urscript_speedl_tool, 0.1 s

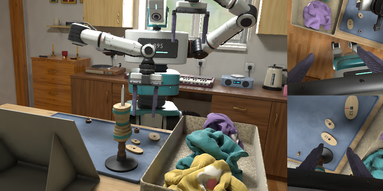R 16 357 1067, -4 97 -23, 99 1 -13, 69. L 206 59 1253, 0 100 0, -100 0 -7, 128. Base. Camera 514, 1 25 97, 100 -4 0

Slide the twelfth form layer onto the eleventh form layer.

speedl(in_tool([0.161, 0.063, 0.111, -0.08, 0.11, -0.33]), a=5) # right
rq_move(118) # right
speedl(in_tool([0.000, 0.000, 0.000, 0.00, 0.00, 0.00]), a=5) # left
rq_move(0) # left
set_base([0.000, 0.000, 0.00])
